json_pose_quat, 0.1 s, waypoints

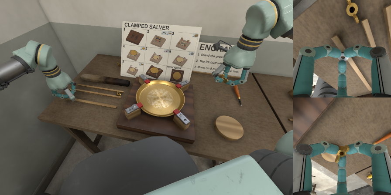R 365 -442 955, 0 0 -100, -19 -98 0, 13, tips 0 -16 132, 13 7 132, -11 6 132. L 604 227 823, 0 0 -100, 87 -50 0, 16, tips 0 13 132, 10 -5 131, -20 -12 132. Base. Head -17 49. Camera 100 -24 1288, 63 -20 -76, -30 -95 0
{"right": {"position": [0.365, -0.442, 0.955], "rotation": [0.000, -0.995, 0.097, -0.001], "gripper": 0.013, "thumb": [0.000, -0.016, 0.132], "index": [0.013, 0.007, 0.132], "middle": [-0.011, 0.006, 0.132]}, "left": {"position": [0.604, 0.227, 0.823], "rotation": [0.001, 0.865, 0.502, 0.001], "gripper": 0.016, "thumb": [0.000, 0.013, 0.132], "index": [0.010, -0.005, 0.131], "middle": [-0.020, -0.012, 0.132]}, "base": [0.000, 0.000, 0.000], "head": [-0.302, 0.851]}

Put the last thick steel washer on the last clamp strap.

{"right": {"position": [0.366, -0.442, 0.955], "gripper": 0.000, "thumb": [0.000, -0.012, 0.130], "index": [0.009, 0.002, 0.129], "middle": [-0.009, 0.004, 0.131]}, "left": {"position": [0.564, 0.200, 0.892], "rotation": [-0.001, 0.863, 0.505, -0.002], "gripper": 0.001, "thumb": [0.000, 0.012, 0.131], "index": [0.005, -0.003, 0.129], "middle": [-0.016, -0.009, 0.130]}, "base": [0.000, 0.000, 0.001], "head": [-0.300, 0.851]}
